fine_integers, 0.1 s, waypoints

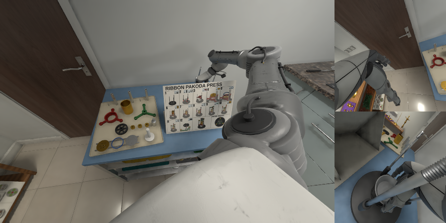R 538 -650 68, -1 0 -100, 43 90 0, 62, tips 10 -3 134, 17 102 136, 7 48 67, -12 46 60. L 583 312 465, 0 0 -100, -100 0 0, 104, tips 9 10 133, 25 -112 135, 7 -113 135, -11 -113 131. Base. Head -35 50. Camera 118 -46 642, 52 -36 -77, -57 -82 0
53780,-64954,6774,-6971,-30576,22,6232,974,-325,13436,1678,10209,13605,710,4843,6736,-1157,4632,6007,58282,31243,46546,22212,-22194,-32,10370,877,991,13309,2491,-11246,13485,652,-11257,13531,-1135,-11317,13131,0,0,0,-6108,8794

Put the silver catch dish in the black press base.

53738,-64958,5816,-6986,-30646,-48,4746,983,1420,13618,1715,8646,13807,711,4846,6729,-1160,4635,6001,58292,31235,46508,22212,-22192,-14,10370,877,991,13309,2491,-11246,13485,652,-11257,13531,-1135,-11317,13131,4,-42,8,-5948,8738
